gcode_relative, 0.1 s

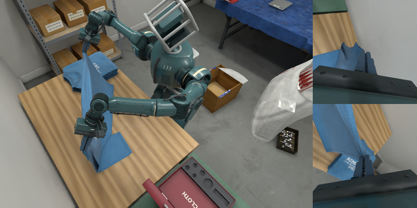R 381 -372 1141, 45 -24 -86, 76 -41 51, 4. L 682 180 1140, 62 9 -78, 72 -48 51, 4. Base. Camera 683 623 1871, -39 -46 -80, -76 65 0

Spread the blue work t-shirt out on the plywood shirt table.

T1 G91 G1 X0.1 Y0.2 Z9.2 A0.0 B0.0 C0.0 S1.2
T2 G91 G1 X0.0 Y0.1 Z9.0 A0.0 B0.0 C0.0 S0.2
